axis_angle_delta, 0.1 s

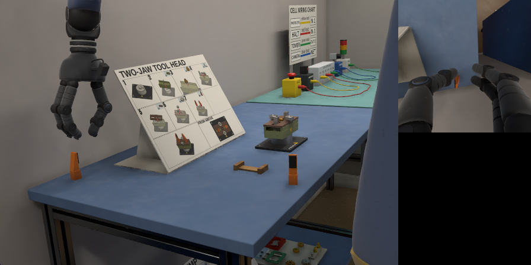R 837 294 1005, -5 15 -99, -26 95 16, 30, tips 0 -27 176, 15 26 178, -15 25 178. Camera -172 577 1233, 83 -50 -25, -53 -85 -7

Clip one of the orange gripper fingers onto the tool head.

position: 3.8 0.8 -0.7; rotation: 0.34 -0.82 -0.46 0.7; gripper: 3.0; thumb: 0.0 0.0 0.0; index: 0.0 0.0 0.0; middle: 0.0 0.0 0.0
